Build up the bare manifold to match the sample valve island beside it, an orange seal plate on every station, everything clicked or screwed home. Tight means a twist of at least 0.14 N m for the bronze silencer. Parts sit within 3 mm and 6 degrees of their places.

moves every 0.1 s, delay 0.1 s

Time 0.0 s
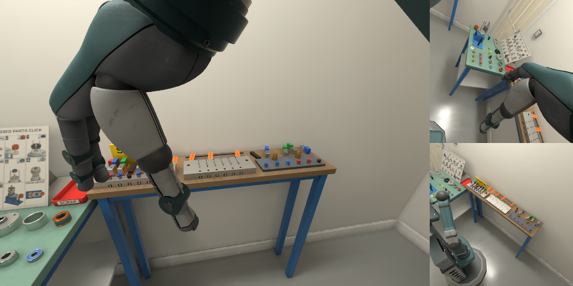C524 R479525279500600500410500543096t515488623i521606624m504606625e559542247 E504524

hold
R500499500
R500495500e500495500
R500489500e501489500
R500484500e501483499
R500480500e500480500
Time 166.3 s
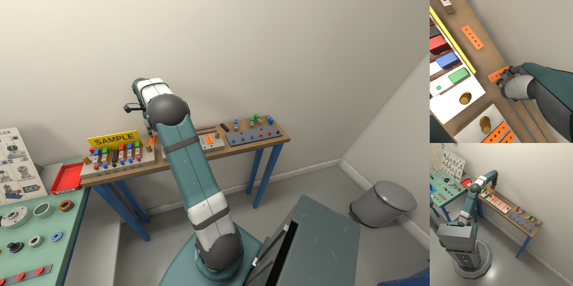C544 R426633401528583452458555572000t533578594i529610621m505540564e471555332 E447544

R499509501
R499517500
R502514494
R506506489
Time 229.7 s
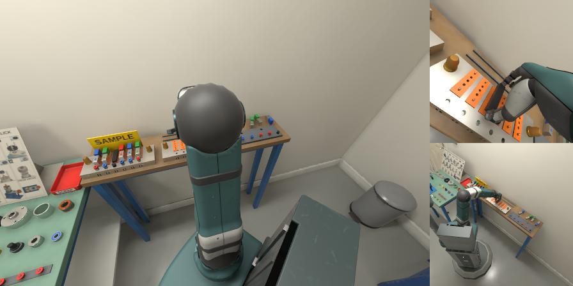C544 R467634398502600501472500596044t515507624i514587625m506545563e496534299 E447544

R499504500
R499504500499500500500
R500504500
R500504500t502514499
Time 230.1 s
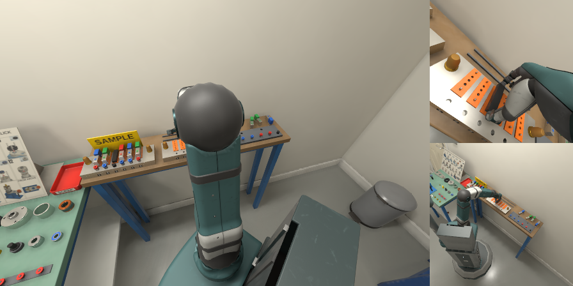C544 R467635398502600500472501596044t513507625i516587625m506545563e496535300 E447544

R500504500
hold
R500502500
hold
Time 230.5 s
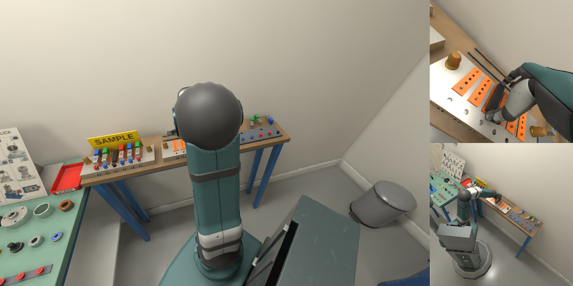C544 R467636398502600500473501596044t514507624i516586625m506545563e496535300 E447544

hold
R500501500t502519499i501482499
R500502500t503531496i502470496m500500501
R500503500t504541491i503460491
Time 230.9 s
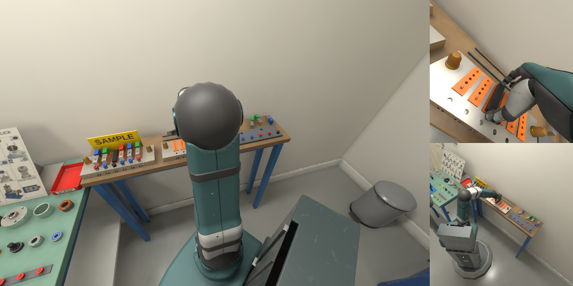C544 R467637398502600500473501596044t514507624i516586625m506545563e496535300 E447544

R500505500
R500508500t504542491i503460491m500500499
R500510500t504541491
R500513500
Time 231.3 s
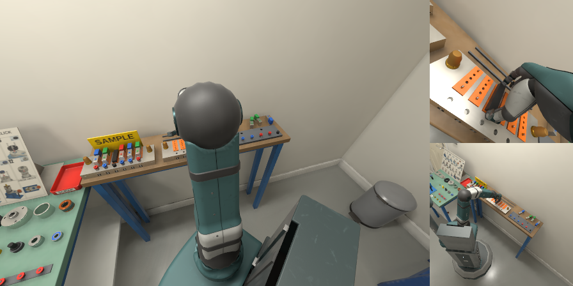C544 R467637399502600500472500596042t515508624i514586625m506545563e496535301 E447544

R500515501
hold
hold
R501512500
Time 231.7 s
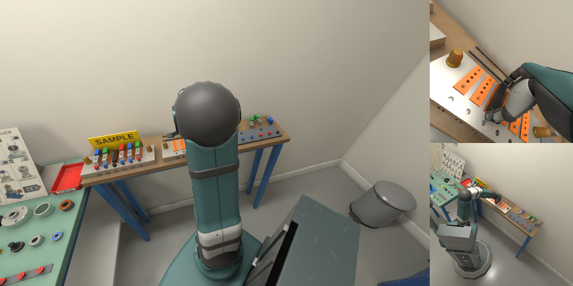C544 R467639399502600500472500596043t515507624i513585625m506545563e495535303 E447544

hold
R500511500
R500506500
R501501500
R501498500
R501497500
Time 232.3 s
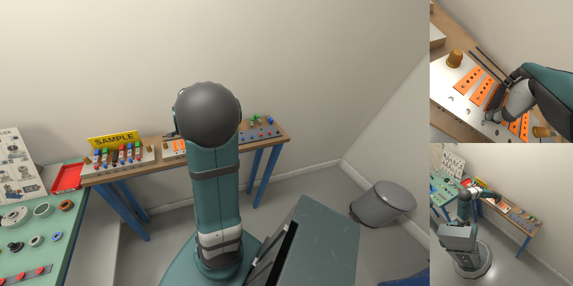C544 R467638398502600500472501596043t515507624i513585625m506545563e495535302 E447544

R500497500
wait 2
R500499500t502532495i504470495
R500500500t501511500i502490500
Rt500499500i500501500
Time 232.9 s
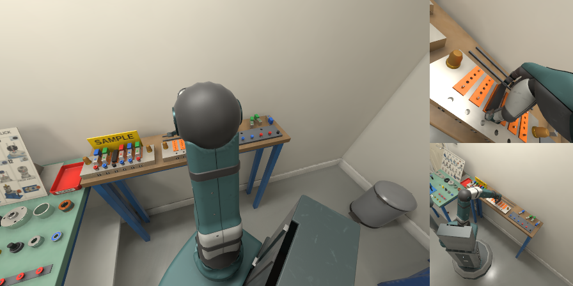C544 R467638398502600500472501596043t515507624i513585625m506545563e496535301 E447544

R500499500t500497500i499503500
R500493500t500496500i499505500
R500486500t501492500i501509500m500499505
R500485500t501495500i502506500m500498507
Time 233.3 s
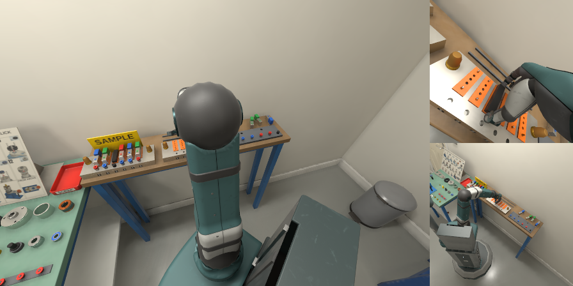C544 R467636398502600500472501596050t514502624i513590625m506545563e496535300 E447544

R500488500t501498500m500499509
R500493500t500501500i501500500m500500506
Rm500501504
Rt500501500m500501502
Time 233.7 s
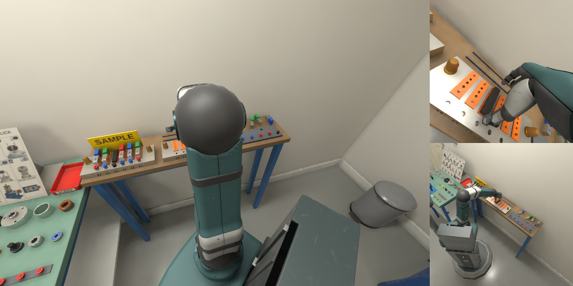C544 R467631398502600500472501596055t515499624i515594625m506543572e496534298 E447544

hold
R501499500t500506500i500494500m500500501
R505493501t500512500i500488500
R512488502501500498500t500512500i501488500
R526491505502500496500t500512500i500488500
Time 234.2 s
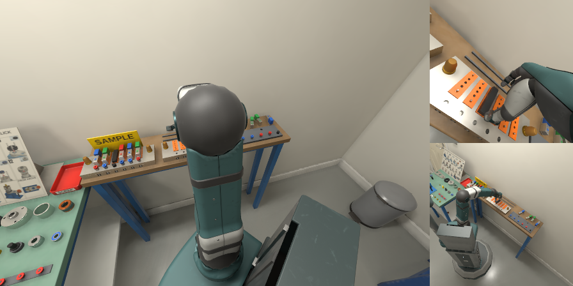C544 R468630398503600500473501596043t515507624i515586625m506544574e497534297 E447544

R541499508503500493500t500511500i500488500
R555504512504500491500t500510500i500488500
R564505513504500489500t500509500i500488500
R570505514504499487500t500509500i500495500
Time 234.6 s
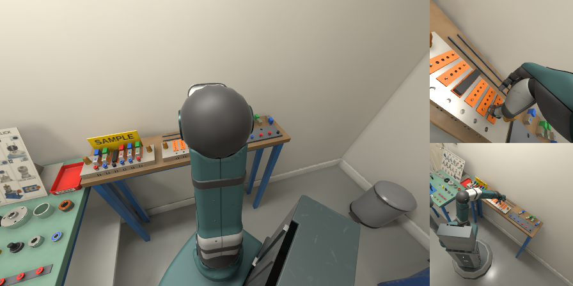C544 R486629402513599505472499596022t515520624i515571625m506544574e499534296 E447544

R572506514503499486500t500501500i500499500
R573506514502499486500t500504499i501493499m500500499
R574506514502499486500t500503500i500497500m500500501
R573506514502498486500t500506499i500494499m500500499
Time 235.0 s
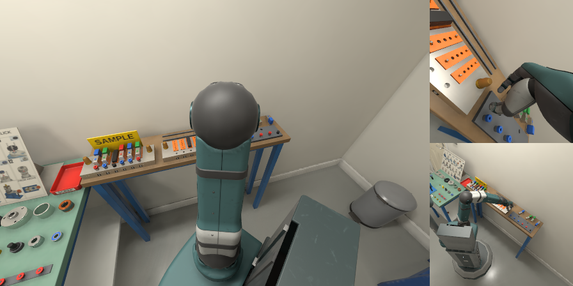C544 R515631408531595508471501596014t515526624i516565625m506544574e502535301 E447544

R573506514501498485500t500502500i500502500m500500501
R574506514500498485500i500502500
R574506513499497485500
R573506513499497485500
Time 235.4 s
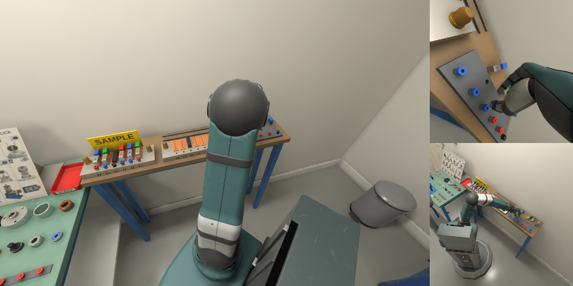C544 R545634414549587510469507595011t515529624i516565625m507544574e508537310 E447544

R571506513498496485500
R567506513498496486500
R559506511498496488500
R546504508498497490500
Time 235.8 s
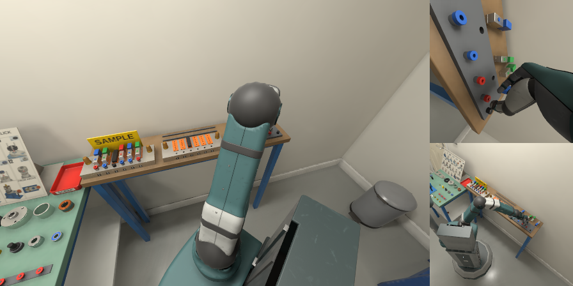C544 R573636420564576510466516593011t515528624i516565625m506544575e517543319 E447544

R532503505499498493500
R517501502500499496500
hold
hold
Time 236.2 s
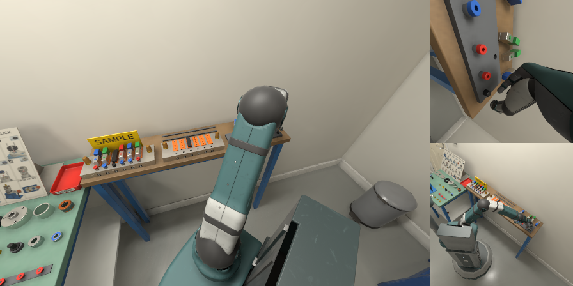C544 R584637422570571511465521591011t515528624i516565625m506544575e523547324 E447544

hold
R500507499
R500513498
R500516499
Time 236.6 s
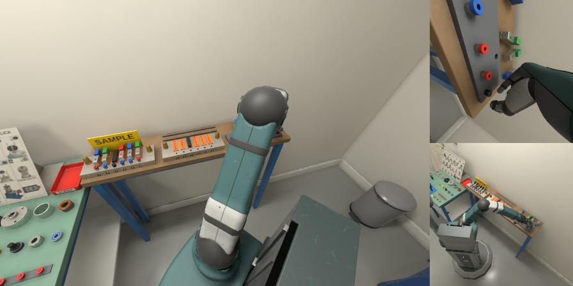C544 R584638421570571511465520591011t515528624i516565625m506544575e523547324 E447544

R500513500
R500508500
hold
hold
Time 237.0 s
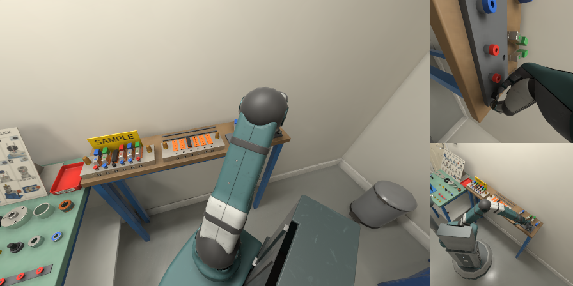C544 R584642421570570511465520592011t515528624i515565625m507544575e524548326 E447544

Rt500504500i500496500
hold
Rt500504500
Rt500503500i501496500
Rt500503500i501496500
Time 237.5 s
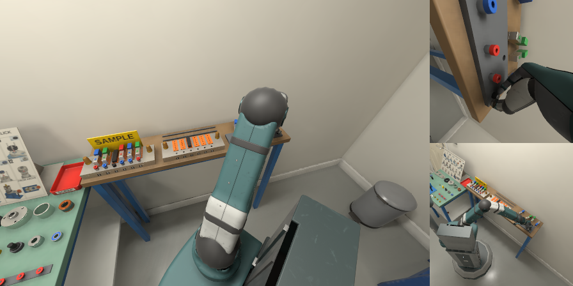C544 R584643421570570511465520592005t515532624i515562625m507544575e524549326 E447544

Rt500501500i500500501
Rt500503499i500497499m500500499
Rm500500497
Rt500505499i501495499
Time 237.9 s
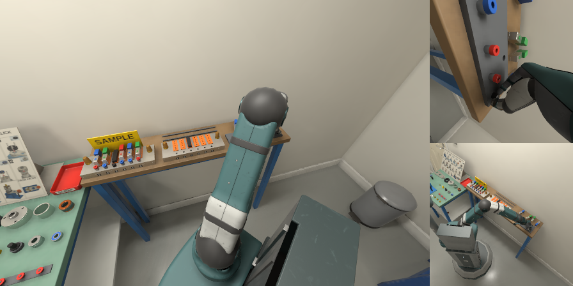C544 R584643421570570511465520592004t515533624i515561626m507544574e524548326 E447544

Rm500500497
Rm500500497
Rm500500497
Rt500504499
R500498500
R499487499
R496475499500499499500
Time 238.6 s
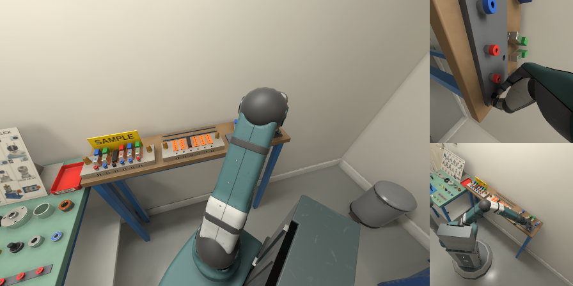C544 R584642421570571511465521592003t515534624i516560626m507544569e524548326 E447544

R484471494500497499500
R469475489500496500500
R454486484500494500500
R445495481500492500500
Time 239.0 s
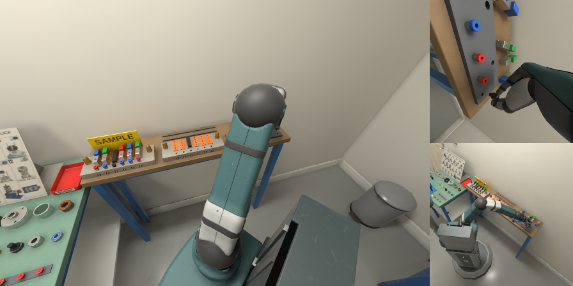C544 R577632419570570513462521590003t515534624i516560626m507544569e519543319 E447544

R439500480499491500500
R436500479499490501500
R435500478499489500500
R435501478500488500500
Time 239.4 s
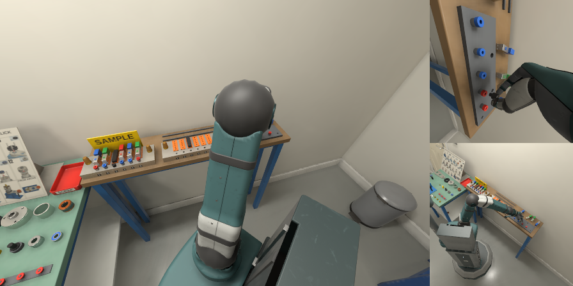C544 R553631411568570522451521585003t515534624i516560626m507544569e509537307 E447544

R435501479500487500500
R434500479499487501500
R433500479499486501500
R433501478500485501500
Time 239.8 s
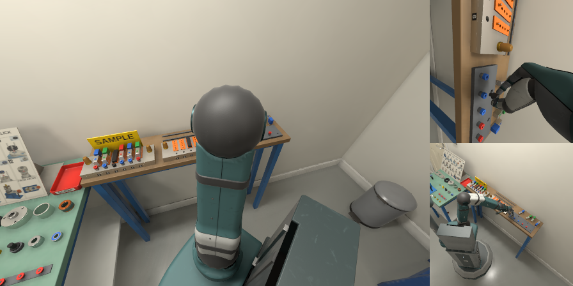C544 R527631402563570534436521574003t515534624i516560626m507544569e502534295 E447544

R433501478500484500500
R433500478499483501500
R433500479499483501500t502504499m500500499
R434501479500482501500
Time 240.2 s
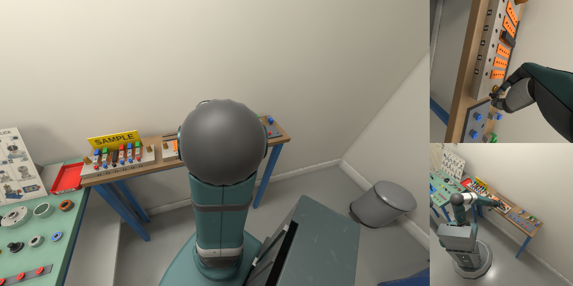C544 R501631394554570547421521558003t515534624i516560626m507544569e500533284 E447544

R439501480500484501500
R447501482500486501500
R461505487499490501500
R475509492499493500500
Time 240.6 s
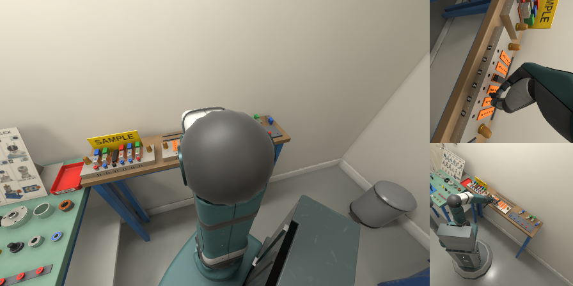C544 R477631386542570558410521539003t516534624i516560626m507544568e501533280 E447544

R486509497
R494506499
hold
R498501499500500501500
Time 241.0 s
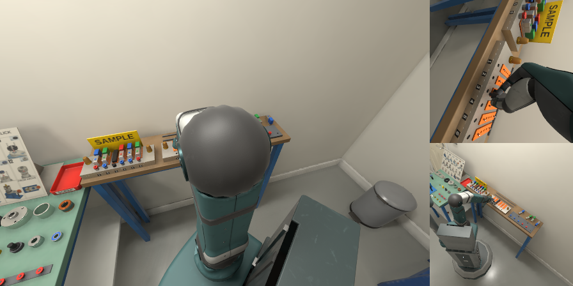C544 R471634385538570560408521534003t516533624i516560626m507544568e501533282 E447544

hold
hold
R499501500500499500500
R499503500
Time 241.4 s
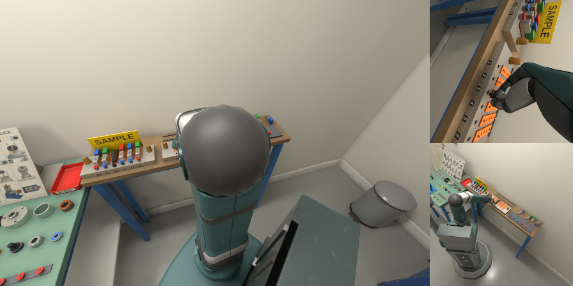C544 R470634385538570560408520534003t516533624i516560626m507544568e501533282 E447544

R499504500
R500504500
R500504500
R500504500
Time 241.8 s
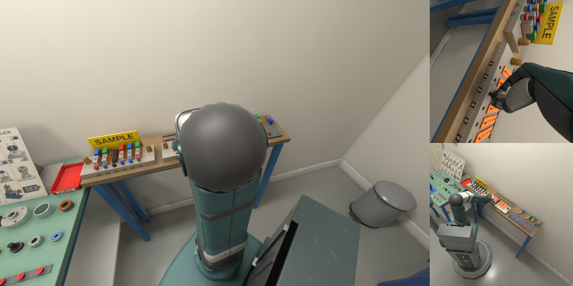C544 R470636385538570560408521533003t516533624i516560626m507544568e500533283 E447544

hold
Rt499504499i500496498
hold
hold
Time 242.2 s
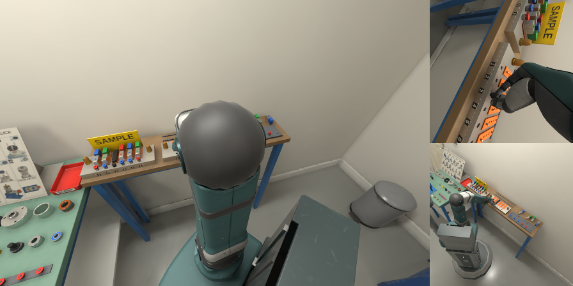C544 R470637385538570560408521533003t516533624i516560625m507544568e500533284 E447544

R500502500
R500503500500500500500t501503499i501497499
Rt500501500i500499500
R500501500t500499500i500501500
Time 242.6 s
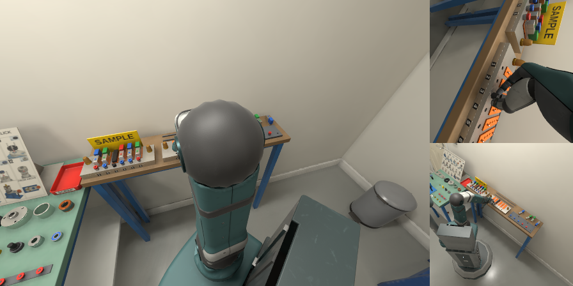C544 R470637384538570560408521533004t515533624i516560625m507544568e500533285 E447544

Rt500497500i499503500
hold
hold
R500498500t500499500i500502500m500500502
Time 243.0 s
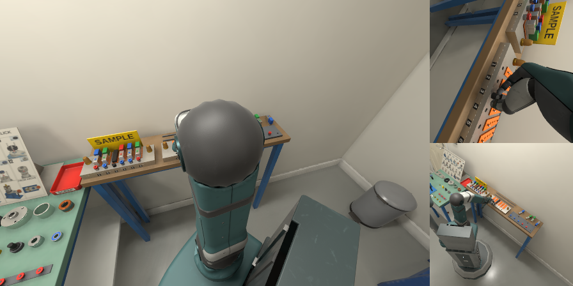C544 R470638384538570560408521533008t515530624i515562625m507544568e500533285 E447544

R500491500499501501500t500499500
R500485500498504503500m500501503
R501488500495511509500m500500502
R502494500491518515500m500500502
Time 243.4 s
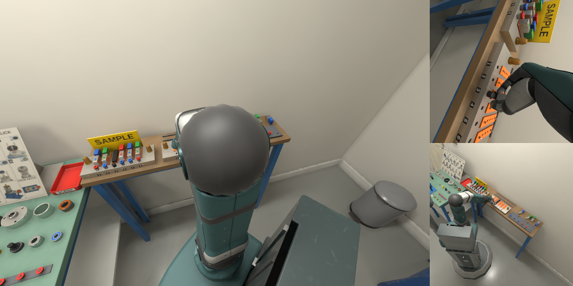C544 R470634384538573557409518537009t515530624i515564625m507544571e501533282 E447544

R503497501488526520500m499500502
R504497500486532524500m499500502
R504498500485536526500
R505499500485536525500m500500502
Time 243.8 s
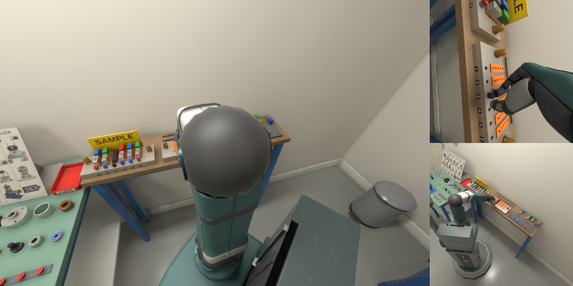C544 R470633383529591529427502568010t515529624i515564625m506544573e501533282 E447544

R506499499487535523500
R505500499489532520500m500500501
R504502499492523515500
R503505500496514509500
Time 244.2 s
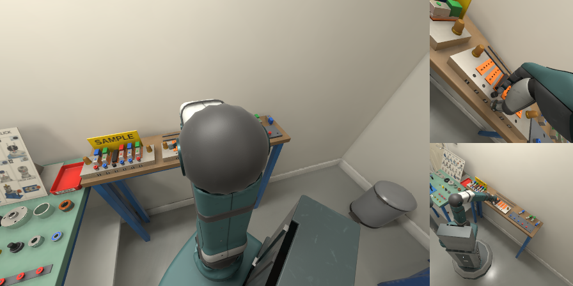C544 R471633382505600503467499594009t515529624i515564625m506544574e500533283 E447544

R502507500498506504500
R501509500
R501511499
R501515498
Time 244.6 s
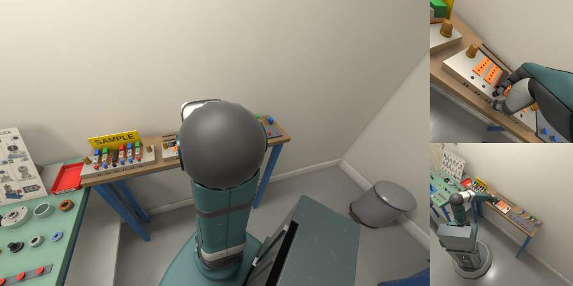C544 R471635382500600501475499597009t515529624i516563624m506544574e500533284 E447544

Ri499502501
R502514498498500499500i499503502
Ri499504502
R502513497
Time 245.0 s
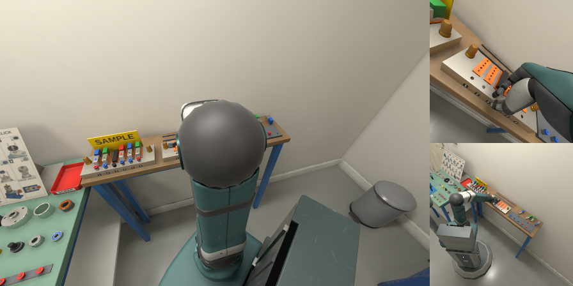C544 R471635383499600503476497597008t515529624i516561624m506544574e500533285 E447544

Ri499506503
Ri499506503
R502512498i498507503
R502504498i498508502
R502496498497498497500
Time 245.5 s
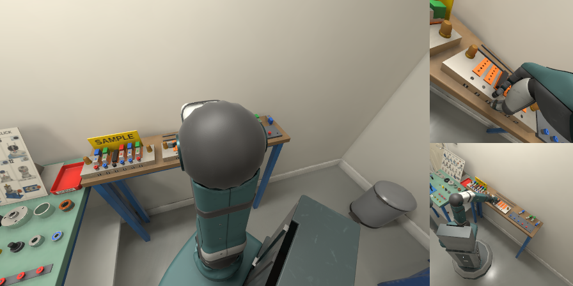C544 R471635383499600503476497597008t515529624i516561625m506544574e500533285 E447544

R500494500501491493500i499508501
R498495502505483489500i500502500
R496498502509474483500i501497499
R496500501511467478500
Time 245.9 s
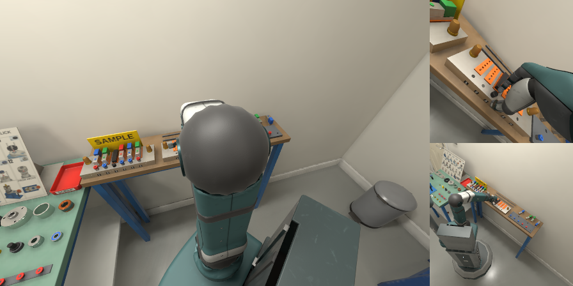C544 R471633382507600505464498593012t515529624i514569627m506544574e500533282 E447544

R496501501513464475500i500497499
R495502500514464475500
R496503500515466475500
R497503500514469476500
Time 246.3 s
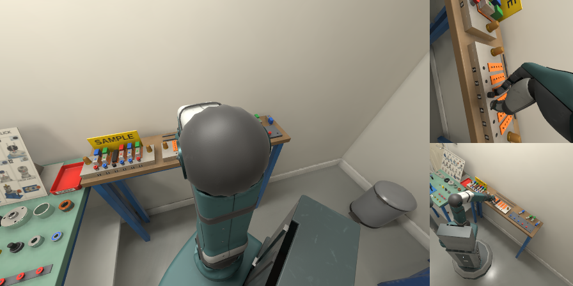C544 R471633383531589532424504565010t515529624i515565626m506544574e501533282 E447544

R498504500511476481500
R498507500508483487500
R499512500504491493500
R499515500t500505500i501494500
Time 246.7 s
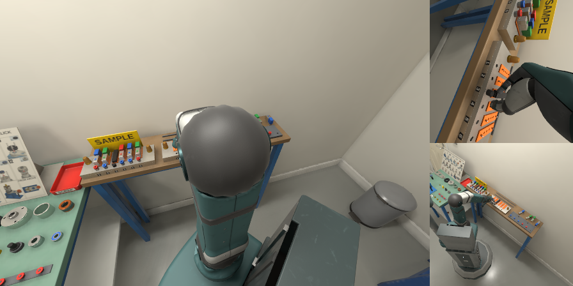C544 R470634385538572558409519536010t515529624i515565626m506544574e501533282 E447544

R500511500
R500505500t500505500i501494500
Rt500501500i500498500
Rt501504499i501494498m500500499
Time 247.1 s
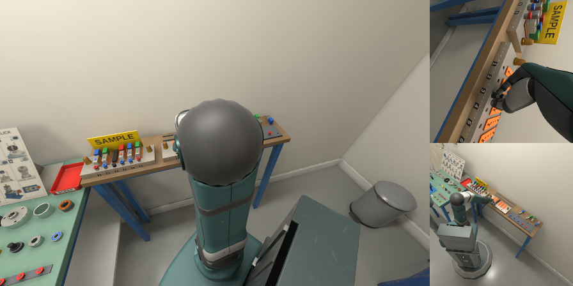C544 R470638385538570561408521534004t515533625i516561626m506544574e499533285 E447544

Rt501506498i502492497m500500497
Ri501492497
Rt500508498i501492498m500500497
Rm500500497
Rt501507498m500500497
Rt501507498m500500497
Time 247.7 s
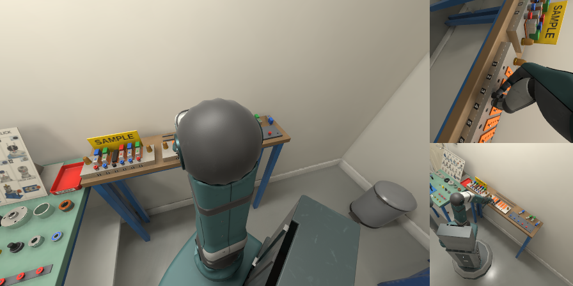C544 R470638385538570561408521533003t515533624i516559626m506544571e499533285 E447544

R501501500
R501498500m500500497
R501495500
R501495500t501506499m500500497
hold
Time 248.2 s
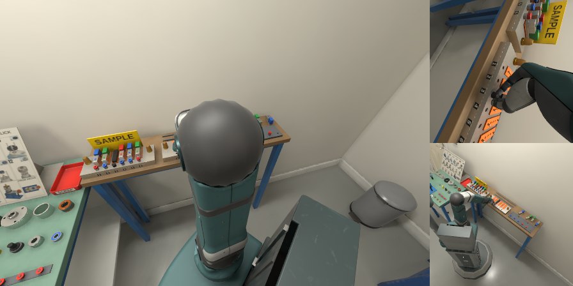C544 R470637385538570560408521533003t515534624i515560626m506544566e500533285 E447544

Rt500504499
hold
Rt500503499i501493498
Rt500501500i500498500
R500500500t500499500i500501500
Rt500496500i500503500
R500499500t500494500i499505499
R500490500t500494500i499505499m500499504
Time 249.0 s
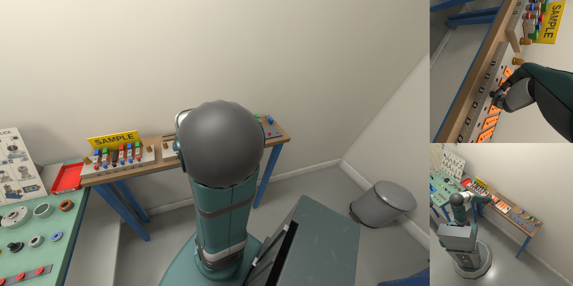C544 R470637385538570560408521534003t515535624i516561626m506544565e500533285 E447544

R500483500t500497500i499505499m500499505
R500486500m500500504
Ri500501500m500500502
R500499501i500498500m500500502
